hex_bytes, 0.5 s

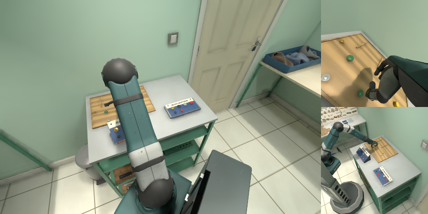R -277 696 675, 0 100 0, -41 0 91, 12, tips 17 28 106, 18 66 107, 6 43 74. Base. Head -60 46. Camera 748, 0 72 70, 100 0 0

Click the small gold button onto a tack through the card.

D34A198157F78095ECE11800800800800800800800800800800800800800800
